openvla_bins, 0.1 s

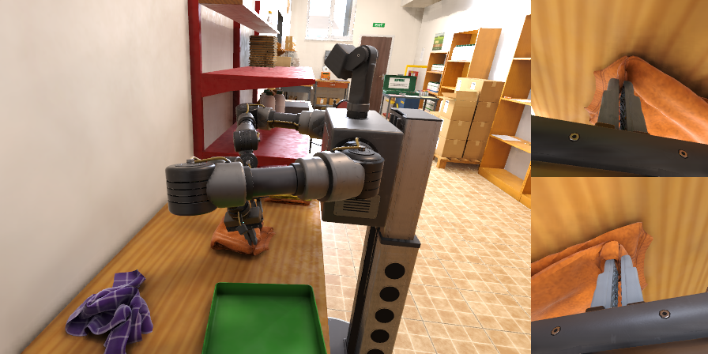R -23 150 1167, 20 98 8, 97 -18 -19, 6. L -42 206 1029, 26 79 56, -96 17 21, 4. Base. Camera 1414, 4 -93 -36

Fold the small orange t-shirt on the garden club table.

129 129 128 128 128 128 16 128 128 128 128 129 127 0 128 128 128
